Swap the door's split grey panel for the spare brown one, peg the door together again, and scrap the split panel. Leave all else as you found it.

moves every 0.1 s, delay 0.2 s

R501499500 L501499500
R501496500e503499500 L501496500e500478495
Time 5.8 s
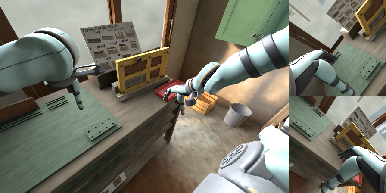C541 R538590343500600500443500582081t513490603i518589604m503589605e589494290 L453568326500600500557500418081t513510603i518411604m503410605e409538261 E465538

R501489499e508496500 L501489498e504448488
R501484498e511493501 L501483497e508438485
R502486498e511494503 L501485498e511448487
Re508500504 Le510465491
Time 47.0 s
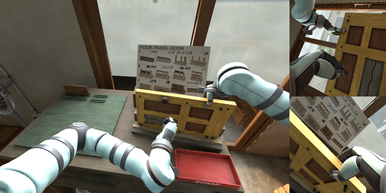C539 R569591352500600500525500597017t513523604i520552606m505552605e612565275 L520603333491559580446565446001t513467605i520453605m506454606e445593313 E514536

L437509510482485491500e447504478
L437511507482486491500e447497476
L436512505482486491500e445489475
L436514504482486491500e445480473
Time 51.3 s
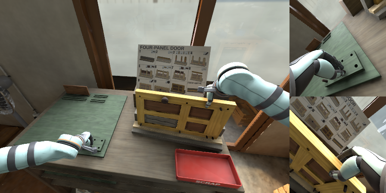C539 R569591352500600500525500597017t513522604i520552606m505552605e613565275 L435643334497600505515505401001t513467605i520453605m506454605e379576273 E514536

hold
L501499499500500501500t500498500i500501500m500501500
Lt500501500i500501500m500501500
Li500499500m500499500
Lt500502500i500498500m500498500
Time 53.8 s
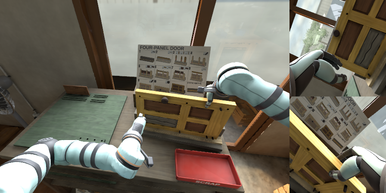C539 R569591352500600500525500597017t513522604i519552606m505552605e613565275 L499607336484572568462559429023t512479605i520443606m506443606e424600304 E514536

L560491489518515509500e548478519
L560492489518515509500e549475516
Rt501517495 L560492489518515510500e549471512
L560492490518515510500e549468508
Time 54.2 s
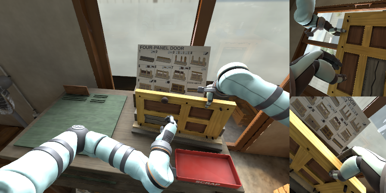C539 R569591352500600500525500597017t513522604i519552606m505552605e612565275 L527601332493548588440568458023t512479605i520443606m506443606e447594312 E514536

L559491491517515509500e548466504
L557491491517515509500e546466500
L552492494515513509500e540468497
L544494500512511508500e533472494
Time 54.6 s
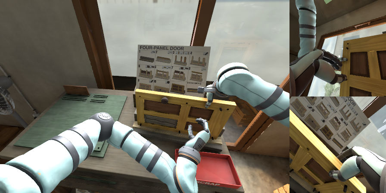C539 R569591352500600500525500597017t513522604i519552606m505552605e612565275 L554597327507520598425565492023t512479605i520443606m506443606e469582315 E514536

L534495512508509505500e523476495
L524496523505506503500e515480497
L513498526
L505499523499501501500
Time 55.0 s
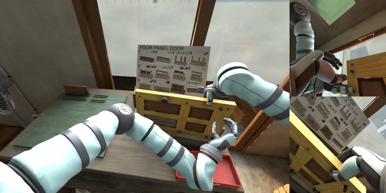C539 R569592352500600500525500597017t513522604i519552606m505552605e612565275 L575594327522501598419556518023t512479605i520443606m506443606e484570313 E514536

L501499514
L499498505
hold
hold
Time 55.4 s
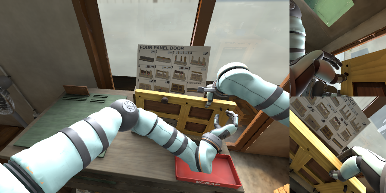C539 R569591352500600500525500597017t513522604i519552606m505552605e612564275 L579594336525500597419554521023t512479605i520443606m506443606e487567312 E514536

hold
hold
L498499500
L497500500
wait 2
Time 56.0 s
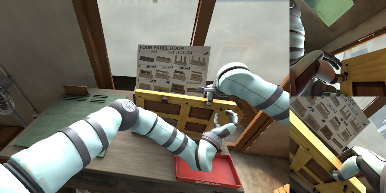C539 R569591352500600500525500597017t513522604i519552606m505552605e612565275 L579594337525500597418554521023t512479605i520443606m506443606e487566312 E514536

L498498499
hold
L499498502t500492500i500506500m500506500
L501497509
L502496513t500492499i500507499m500506499
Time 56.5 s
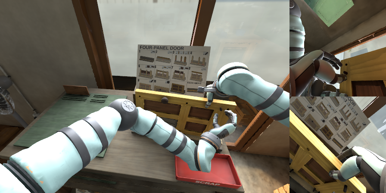C539 R569591352500600500525500597017t513522604i519552606m505552605e612565275 L579594337525501597418554521023t512478605i520443606m506443606e486567312 E514536

L502497511t500493499i500507499m500506499
L501498506t500494500m500506500
Lt500495500i500504500m500505500
Lt500500499i500504501m500501500
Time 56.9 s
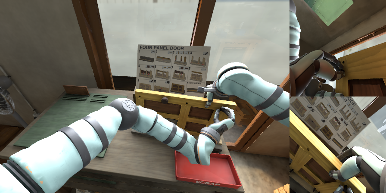C539 R569591352500600500525500597017t513522604i519552606m505552605e612565275 L580593342525500597418554521004t513469605i520452605m506451605e487566312 E514536

Lt500496499i499500500m500501499
Lt501495498i499501499m500502499
hold
L497499496
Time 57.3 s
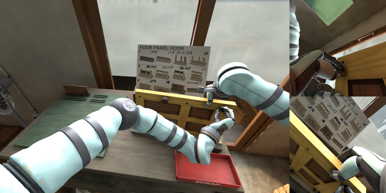C539 R569591352500600500525500597017t513522604i519552606m505552605e612565275 L580593342525500597418554521002t512468605i520454606m506453605e487566312 E514536

L496499488t500496499e500499500
L495498482
L494498478
L491498475
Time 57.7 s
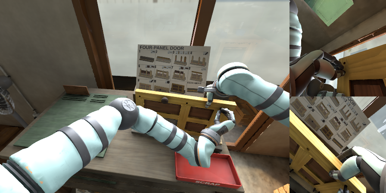C539 R569591352500600500525500597017t513522604i519552606m505552605e612565275 L579593339525500597418554521001t513467604i520453606m506453605e487565312 E514536

L488498472500499499500e495507501
L483500475497497498500e493511501
L475502484493495497500e486517503
L465503495490492494500e476521506
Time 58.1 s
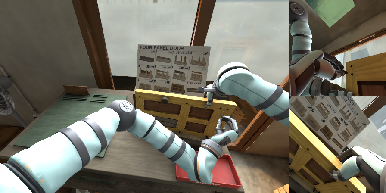C539 R569591352500600500525500597017t513522604i519552606m505552605e612564275 L575594328524502597418555519001t513467605i520453606m506453605e485568313 E514536

L455505503486489492500e467527506
L447506507483487491500e459532504
L442506509481485490500e455534499
L440507510480484490500e453534495
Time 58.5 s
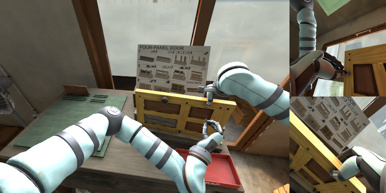C539 R569591352500600500525500597017t513522604i519552606m505552605e612564275 L558596326512519598423563498001t513467605i520453606m506453606e474577315 E514536

L440508509480484490500e453532490
L440508510481484490500e453530486
L439507510481484490500e453527483
L439508510480484490500e453524480
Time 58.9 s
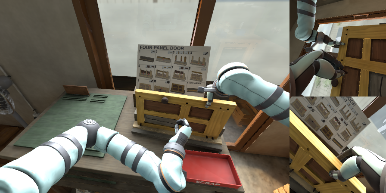C539 R569591352500600500525500597017t513522604i519552606m505552605e612565275 L532601330496547588437567461001t513467605i520453606m506453606e454591314 E514536

L439509511480484490500e454520477
L439509510481484490500e455516475
L438510508480484490500e455512474
L437512506480484490500e455506472
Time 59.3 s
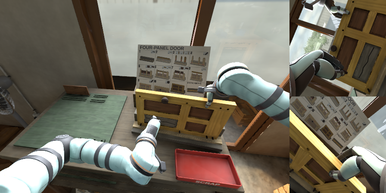C539 R569591352500600500525500597017t513522604i519552606m505552605e613565275 L506606335487573567459558430001t513467605i520453606m506453606e433601306 E514536

L437515504480484490500e454501470
L437517501481484491500e453494469
L437519499481485491500e452486468
L439520497481485491500e452478468
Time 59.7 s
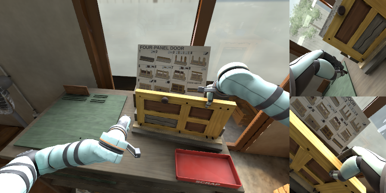C539 R569591352500600500525500597017t513522604i519552606m505552605e613565275 L482611336488590543481540410001t513467605i520453606m506453605e412603293 E514536

L442521495482486492500
L450523496485488493500
L462529497488491495500
L476530497492494497500
